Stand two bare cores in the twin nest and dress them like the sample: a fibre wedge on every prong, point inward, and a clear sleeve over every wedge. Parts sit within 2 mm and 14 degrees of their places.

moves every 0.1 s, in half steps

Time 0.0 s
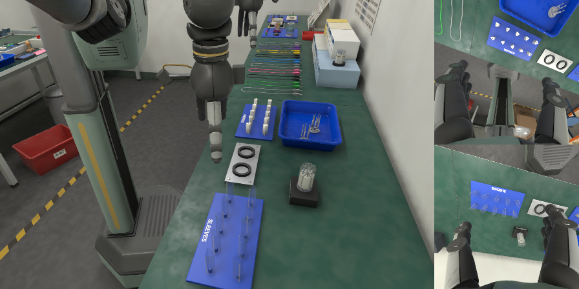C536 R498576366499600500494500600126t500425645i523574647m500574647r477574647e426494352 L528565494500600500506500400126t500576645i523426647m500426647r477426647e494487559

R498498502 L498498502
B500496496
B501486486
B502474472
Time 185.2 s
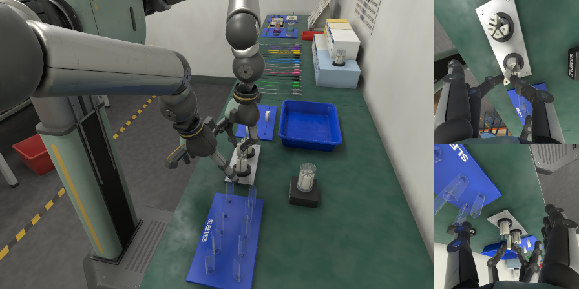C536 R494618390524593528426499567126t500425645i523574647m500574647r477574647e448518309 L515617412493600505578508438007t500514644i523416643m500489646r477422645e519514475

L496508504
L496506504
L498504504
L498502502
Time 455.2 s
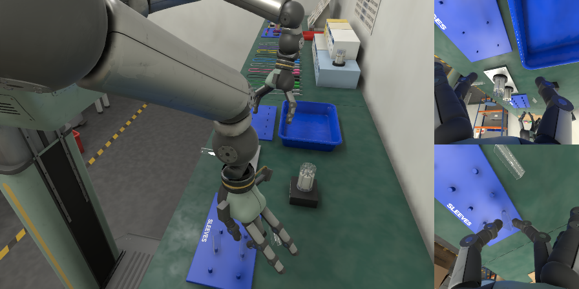C536 R511625338509599494575489435014t500484645i523602629m500517648r477600632e469509297 L545617455478593470580500440105t500562645i523398629m500439647r477398629e497524506

Ri500496503r500499500
Ri500495504
Ri500495504r500501499
hold
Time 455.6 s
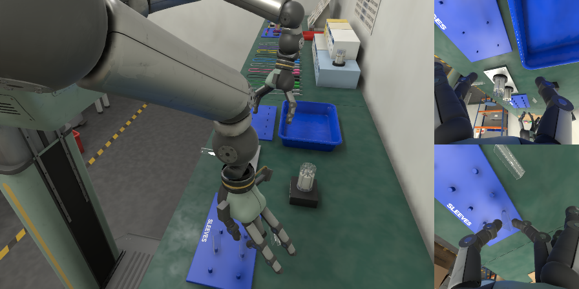C536 R511625338509599493575489435015t500483645i523597633m500516647r477595636e469509297 L545617455478593470580500440105t500562645i523398629m500439647r477398629e497524506

hold
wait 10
R496496500
R496494500
R498490498e500490504
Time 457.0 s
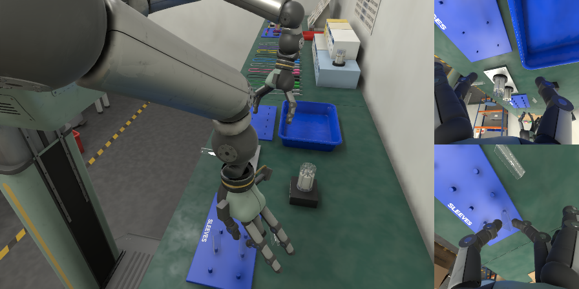C536 R511625338509599493575489435015t500483645i523596635m500516647r477595636e469509296 L545617455478593470580500440105t500562645i523398629m500439647r477398629e497524506

R498488498
R496488498
R496488498
R498486498
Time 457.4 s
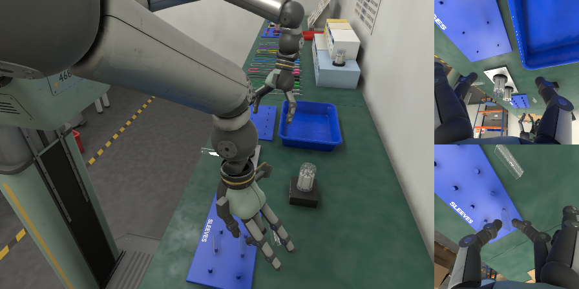C536 R511622338509599494575489435015t500483645i523596635m500516647r477595636e468506297 L545618455478593470580500440105t500562645i523398629m500439647r477398629e497524506

R498488498
R498486498
R498484500
R498482500
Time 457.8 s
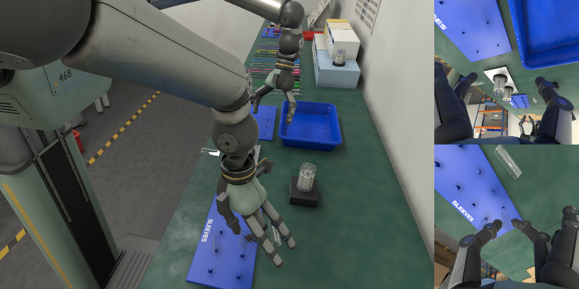C536 R511620338509599493575489435015t500483645i523596635m500516647r477595636e467505296 L545617455478593470580500440105t500562645i523398629m500439647r477398629e497524506

R498478500
R498472502
R496468502
R494470500
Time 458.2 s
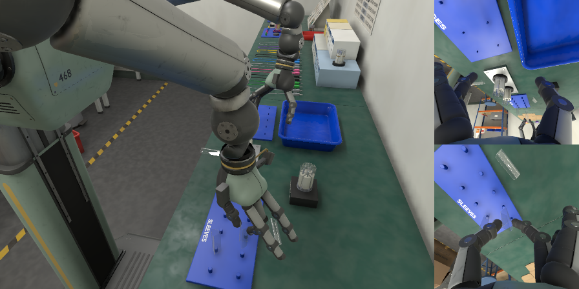C536 R511614339509599494575489435015t500483645i523596635m500516647r477595636e466501296 L545617455478593470580500440105t500562645i523398629m500439647r477398629e497524506

R496470500
R498470506
R500470510500502500500
R503472518500504502500
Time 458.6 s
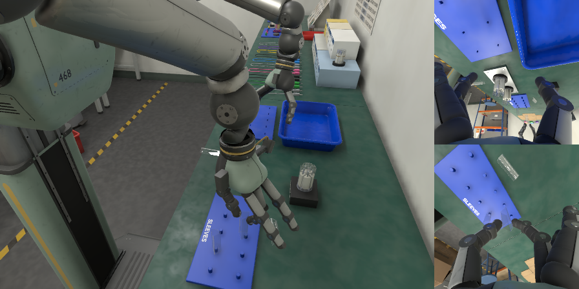C536 R511608340509599493575489435015t500483645i523596635m500516647r477595636e464498296 L545617455478593470580500440105t500562645i523398629m500439647r477398629e497524506

R503474528500508502500
R503480538500510502500
R506486544500512504500
R504494552500514504500
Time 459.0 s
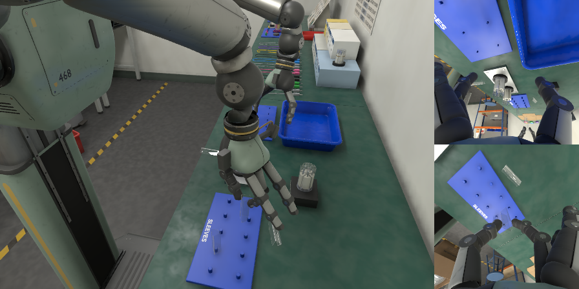C536 R512603348506600493570491429015t500483645i523596635m500516647r477595636e467496303 L545617455478593470580500440105t500562645i523398629m500439647r477398629e497524506

R502498556500514504500
R502498556500514504500
R504498554500516502500
R506498554500516502500
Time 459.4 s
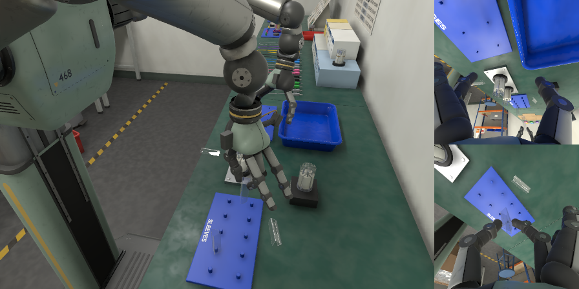C536 R513603360503600492562492422015t500483645i523596635m500516647r477595636e473498313 L545618455478593470580500440105t500562645i523398629m500439647r477398629e497524506

R506498556500516504500
R506498558502514504500
R506498558500514504500
R506500554500514502500
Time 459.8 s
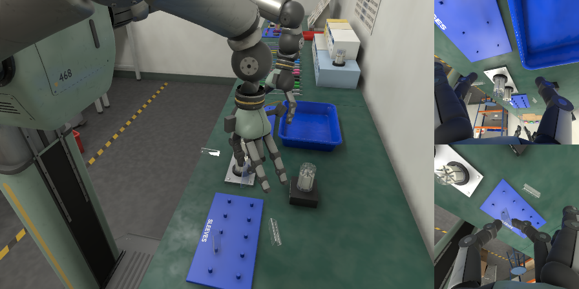C536 R515603373498600492553494415015t500483645i523596635m500516647r477595636e477500324 L545617455478593470580500440105t500562645i523398629m500439647r477398629e497524506

R504500554500516502500
R506500554500516504500
R508500556500514504500
R508498558502514502500
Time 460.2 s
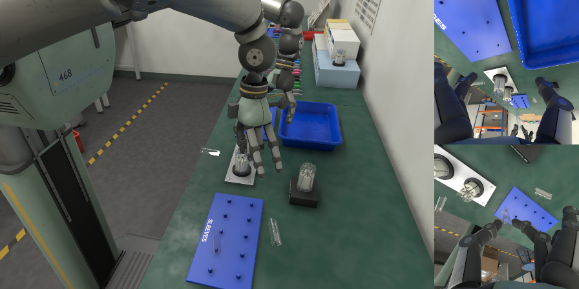C536 R516603384495600492544495410015t500483645i523596635m500516647r477595636e480504336 L545617455478593470580500440105t500562645i523398629m500439647r477398629e497524506

R508496558500514502500
R506498556500514504500
R504502550500514502500
R501502540500512502500
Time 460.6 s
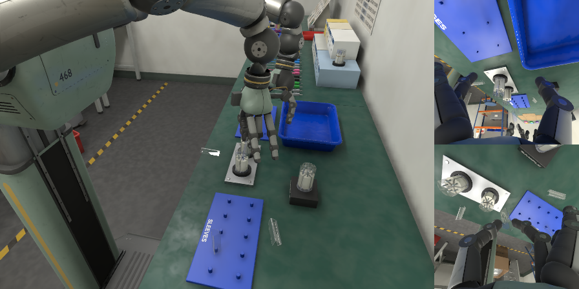C536 R518604398491599493533496406015t500483645i523596635m500516647r477595636e481507348 L545618455478593470580500440105t500562645i523398629m500439647r477398629e497524506

R501500530500508502500
R501502524502506500500
R501504518502504500500
R500504512500502500500
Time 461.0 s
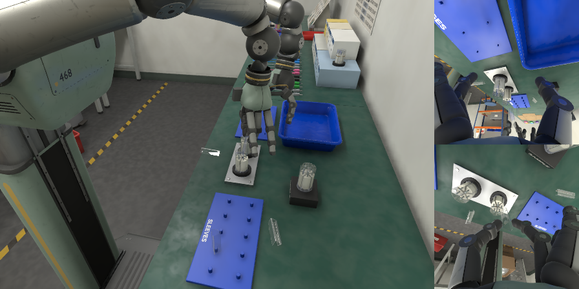C536 R519604404490599494528497404015t500483645i523596635m500516647r477595636e481509355 L545617455478593470580500440105t500562645i523398629m500439647r477398629e497524506

R498502508
R496502504
hold
hold
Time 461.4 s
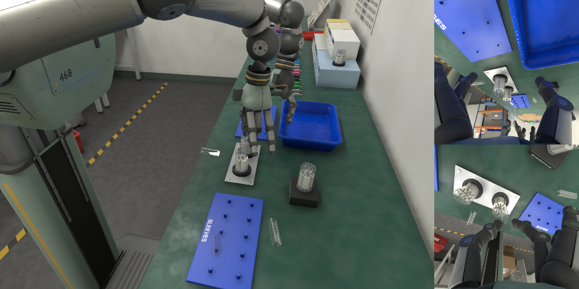C536 R519605406490599494528497404015t500483645i523596635m500516647r477595636e480510356 L545617455478593470580500440105t500562645i523398629m500439647r477398629e497524506

hold
hold
hold
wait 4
R496500498500502500500
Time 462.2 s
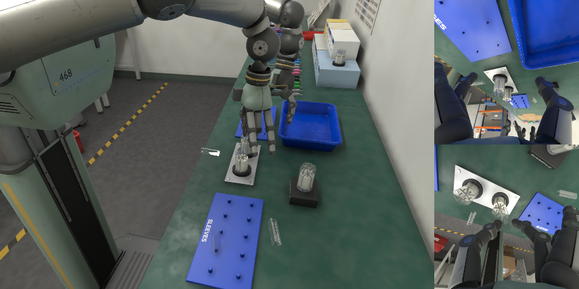C536 R519605406490599494527497404015t500483645i523596635m500516647r477595636e480510356 L545617455478593470580500440105t500562645i523398629m500439647r477398629e497524506

R496502498500502502500
R496506498
R496506498
R496506498
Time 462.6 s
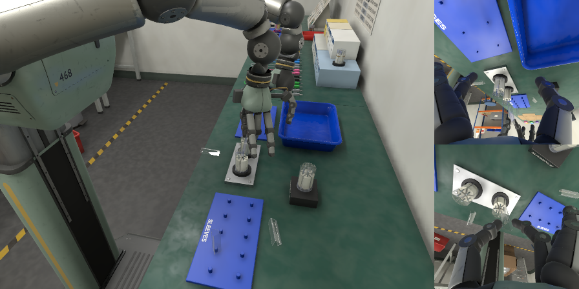C536 R519607406489599494527497404015t500483645i523596635m500516647r477595636e481511357 L545618455478593470580500440105t500562645i523398629m500439647r477398629e497524506

R496506498
R496508498
R498508498
R496508498
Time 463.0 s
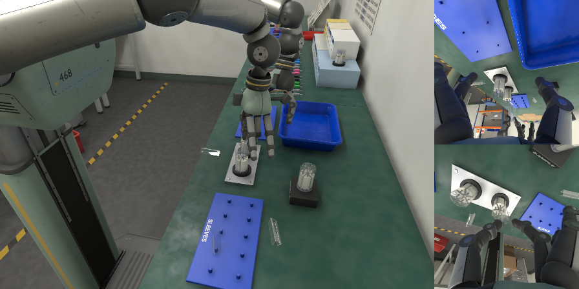C536 R519609406489599494527497404015t500483645i523596635m500516647r477595636e481512357 L545617455478593470580500440105t500562645i523398629m500439647r477398629e497524506

R494508498
R494506498
R496506500
R496506500
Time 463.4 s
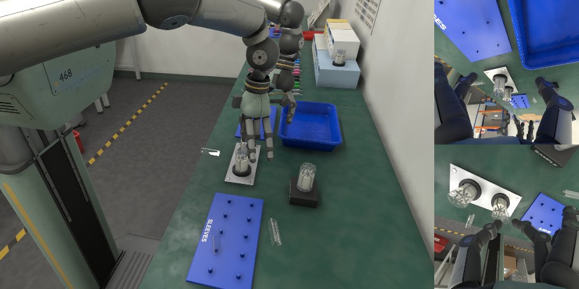C536 R519610406489599494527497404015t500483645i523596635m500516647r477595636e481513357 L545617455478593470580500440105t500562645i523398629m500439647r477398629e497524506

R496504498
hold
hold
hold
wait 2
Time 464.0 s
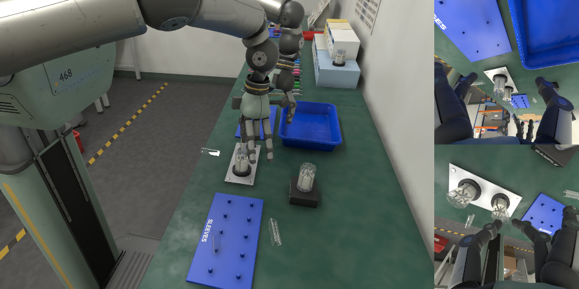C536 R519611406489599494527497404015t500483645i523596635m500516647r477595636e481514357 L545617455478593470580500440105t500562645i523398629m500439647r477398629e497524506

R498500498
R500500498
hold
R498500498500498500500
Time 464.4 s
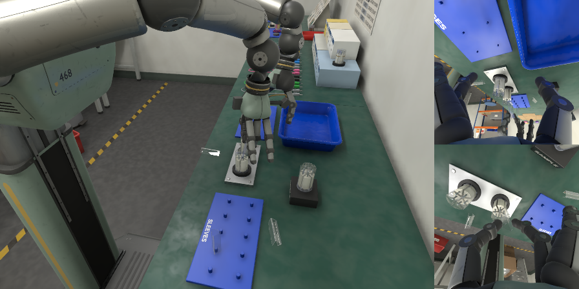C536 R519611406489599494527497404015t500483645i523596635m500516647r477595636e481514357 L545617455478593470580500440105t500562645i523398629m500439647r477398629e497524506

R498502498
R498500500500500500500
R498500500
R496500498
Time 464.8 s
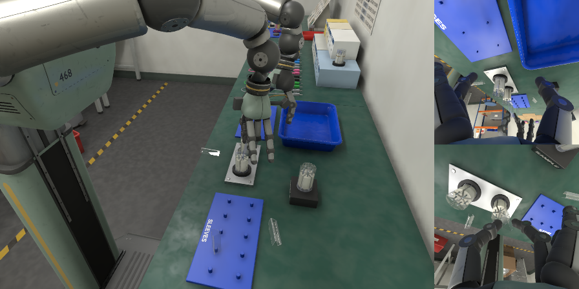C536 R519612406489599494527497404015t500483645i523596635m500516647r477595636e481514358 L545617455478593470580500440105t500562645i523398629m500439647r477398629e497524506

hold
R496500498
R496500500
R494500500
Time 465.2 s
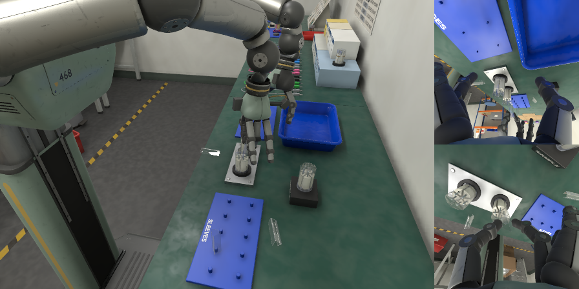C536 R519612406489599494527497404015t500483645i523596635m500516647r477595636e481514358 L545617455478593470580500440105t500562645i523398629m500439647r477398629e497524506

R494500498
R494500498
hold
hold
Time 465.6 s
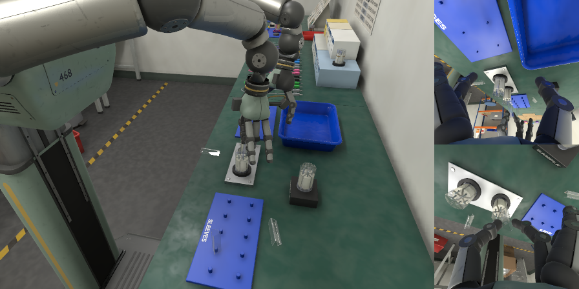C536 R518612406489599494527497404015t500483645i523596635m500516647r477595636e481514357 L545617455478593470580500440105t500562645i523398629m500439647r477398629e497524506

R496502498
hold
R496502498
hold
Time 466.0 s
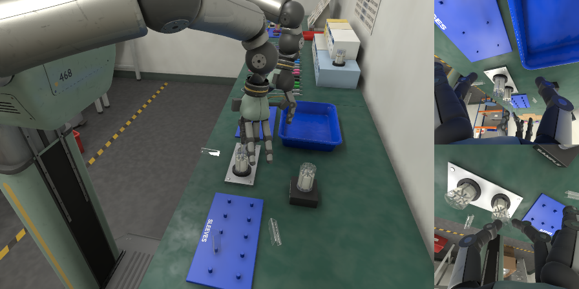C536 R518613406489599494527497404014t500483645i523596635m500516647r477595636e481515357 L545617455478593470580500440105t500562645i523398629m500439647r477398629e497524506

R498500498
hold
hold
hold
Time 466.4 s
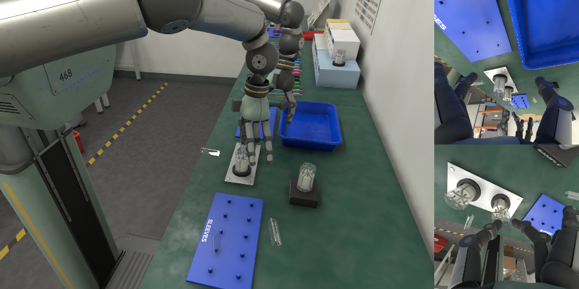C536 R518613406489599494527497404014t500483645i523596635m500516647r477595636e481515358 L545617455478593470580500440105t500562645i523398629m500439647r477398629e497524506

hold
hold
hold
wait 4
R496496498
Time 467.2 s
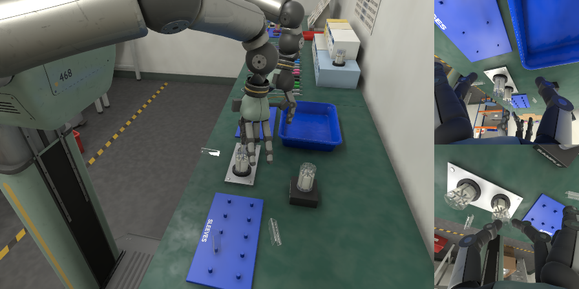C536 R518613406489599494527497404014t500483645i523596635m500516647r477595636e481515357 L545617455478593470580500440105t500562645i523398629m500439647r477398629e497524506

R496492498
R498492498
R498492498
R498494498500498502500
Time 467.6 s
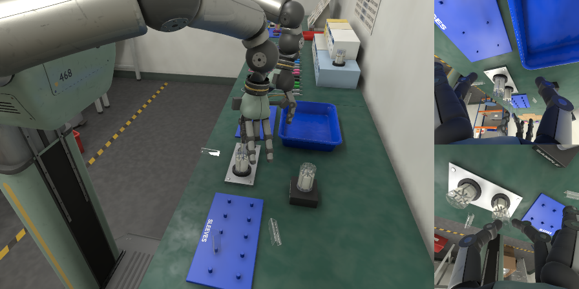C536 R519611406488599494528497404014t500483645i523596635m500516647r477595636e481514357 L545617455478593470580500440105t500562645i523398629m500439647r477398629e497524506

R500494498502496504500
R502496498502496504500
R500496496502496502500
R498496498502496502500
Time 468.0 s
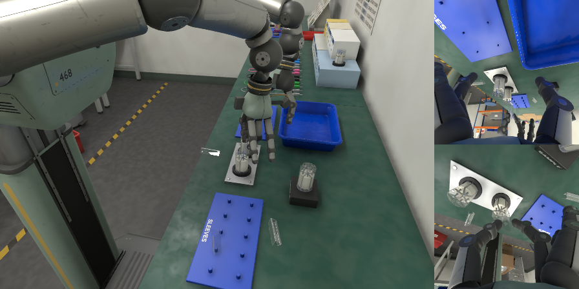C536 R519611406486599495530499405014t500483645i523596635m500516647r477595636e481514358 L545618455478593470580500440105t500562645i523398629m500439647r477398629e497524506

hold
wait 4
R496500496
hold
hold
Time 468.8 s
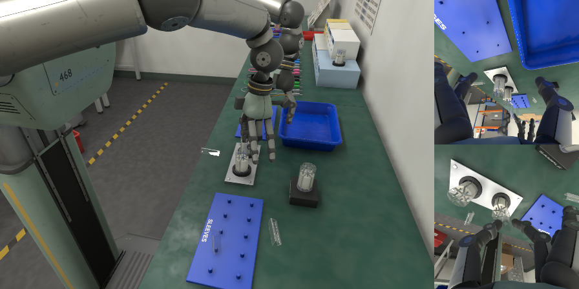C536 R519611406486599495531500405014t500483645i523596635m500516647r477595636e481514358 L545617455478593470580500440105t500562645i523398629m500439647r477398629e497524506

R496498498
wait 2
R498498498500500502500
R500500496500500504500
R500502496502498504500
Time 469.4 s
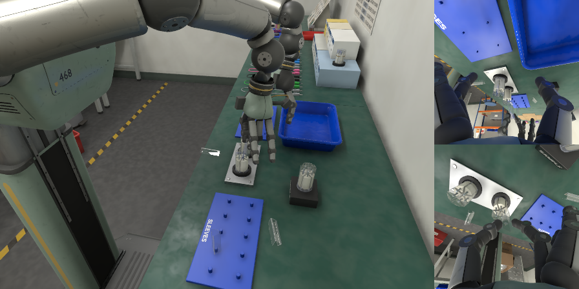C536 R519611406484599495531500405014t500483645i523596635m500516647r477595636e481514359 L545617455478593470580500440105t500562645i523398629m500439647r477398629e497524506

R498502498502498504500
R498502498
hold
R496500498
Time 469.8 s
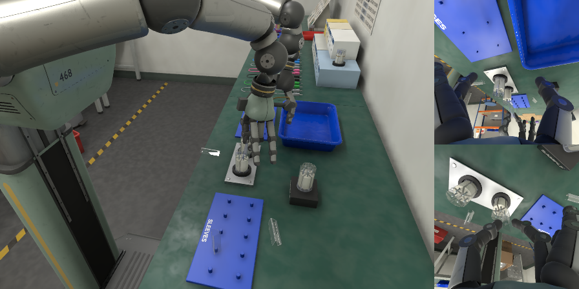C536 R520612406482598496532502405014t500483645i523596635m500516647r477595636e481515360 L545617455478593470580500440105t500562645i523398629m500439647r477398629e497524506

R496500498
R496502498
hold
R494500498
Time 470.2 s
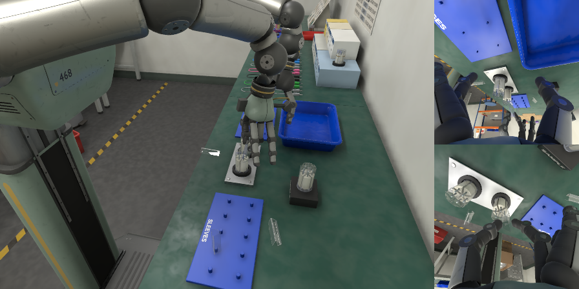C536 R520612406482598496532501405014t500483645i523596635m500516647r477595636e481516360 L545617455478593470580500440105t500562645i523398629m500439647r477398629e497524506

hold
R494498498
R494498498
R494498498
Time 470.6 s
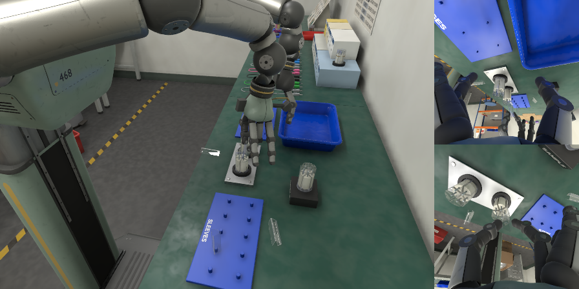C536 R519612406482598496532502405014t500483645i523596635m500516647r477595636e481515360 L545617455478593470580500440105t500562645i523398629m500439647r477398629e497524506

R494500498
hold
hold
R498500498
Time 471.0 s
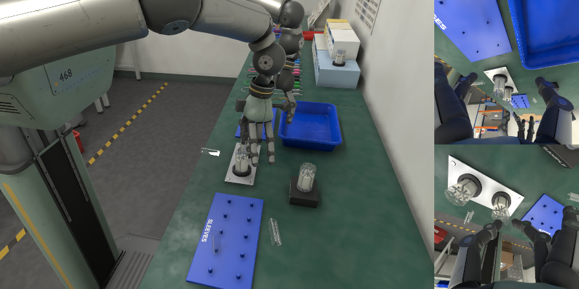C536 R519612406482598496532502405014t500483645i523596635m500516647r477595636e481515359 L545617455478593470580500440105t500562645i523398629m500439647r477398629e497524506

R500502498
hold
hold
hold
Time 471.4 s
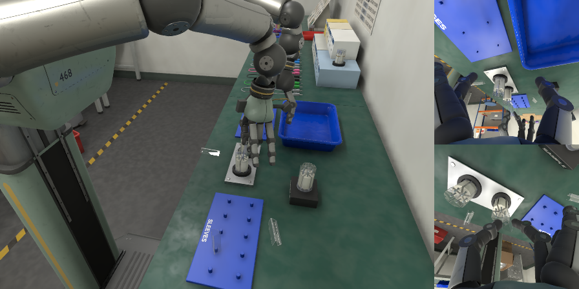C536 R519613406482598496532502405014t500483645i523596635m500516647r477595636e481516360 L545617455478593470580500440105t500562645i523398629m500439647r477398629e497524506

hold
hold
hold
hold
hold
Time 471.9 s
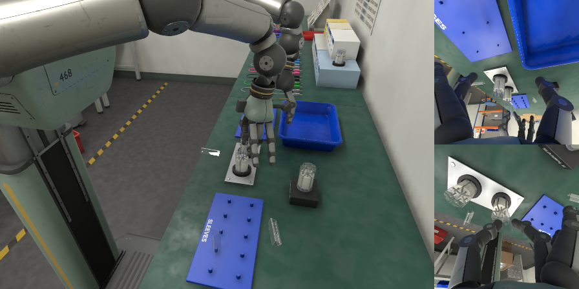C536 R519613406482598496532502405014t500483645i523596635m500516647r477595636e481516360 L545617455478593470580500440105t500562645i523398629m500439647r477398629e497524506

hold
hold
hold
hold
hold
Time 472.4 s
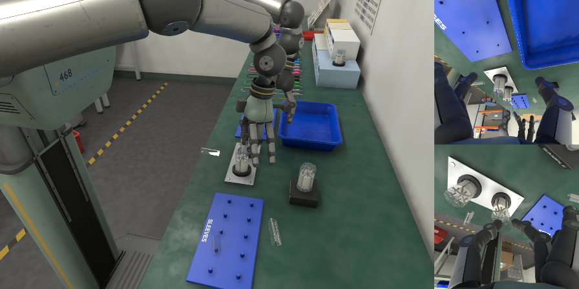C536 R519613406482598496532502405014t500483645i523596635m500516647r477595636e481516360 L545617455478593470580500440105t500562645i523398629m500439647r477398629e497524506

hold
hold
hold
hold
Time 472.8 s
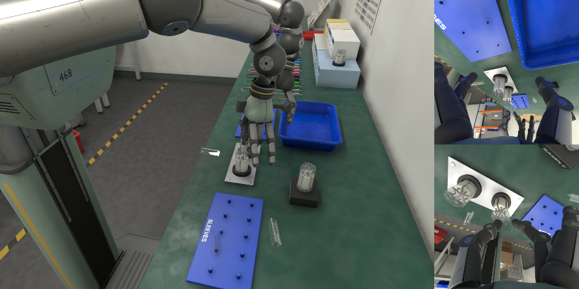C536 R519613406482598496532502405014t500483645i523596635m500516647r477595636e481516360 L545617455478593470580500440105t500562645i523398629m500439647r477398629e497524506

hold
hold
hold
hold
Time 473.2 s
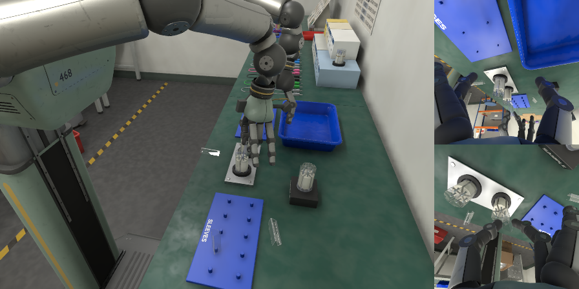C536 R519613406482598496532502405014t500483645i523596635m500516647r477595636e481516360 L545617455478593470580500440105t500562645i523398629m500439647r477398629e497524506

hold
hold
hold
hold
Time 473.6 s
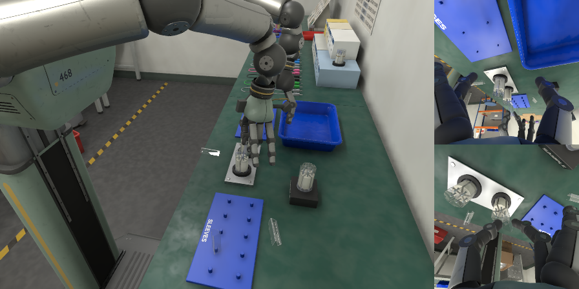C536 R519613406482598496532502405014t500483645i523596635m500516647r477595636e481516360 L545617455478593470580500440105t500562645i523398629m500439647r477398629e497524506

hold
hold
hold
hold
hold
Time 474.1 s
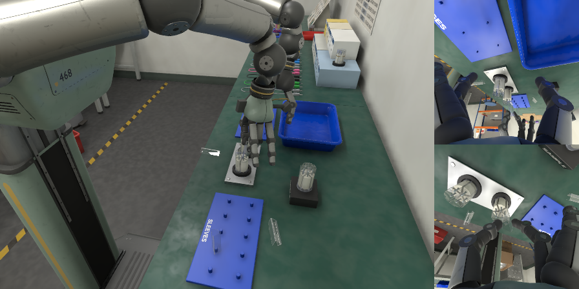C536 R519613406482598496532502405014t500483645i523596635m500516647r477595636e481516360 L545617455478593470580500440105t500562645i523398629m500439647r477398629e497524506

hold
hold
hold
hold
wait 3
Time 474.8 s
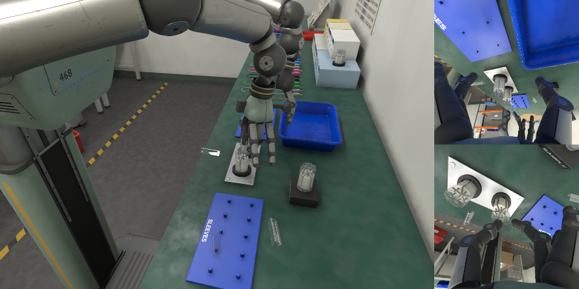C536 R519613406482598496532502405014t500483645i523596635m500516647r477595636e481516360 L545617455478593470580500440105t500562645i523398629m500439647r477398629e497524506

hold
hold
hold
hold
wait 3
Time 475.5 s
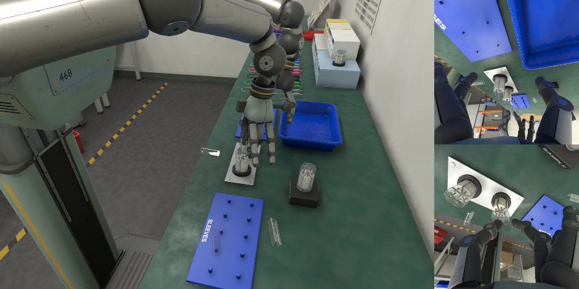C536 R519613406482598496532502405014t500483645i523596635m500516647r477595636e481516360 L545617455478593470580500440105t500562645i523398629m500439647r477398629e497524506

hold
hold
R494498498498500498500
R490498500498498494500
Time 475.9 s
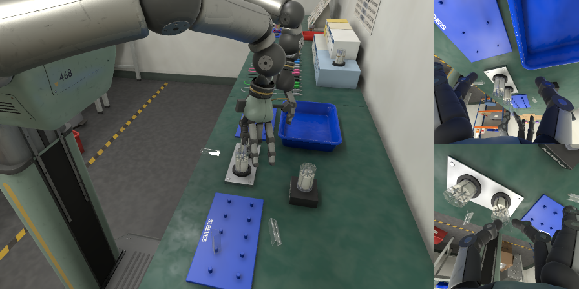C536 R519613406483598495532500405014t500483645i523596635m500516647r477595636e481516360 L545617455478593470580500440105t500562645i523398629m500439647r477398629e497524506

R490498502498498492500
R492498500498498492500
R492498500496498492500
R494500500496500492500
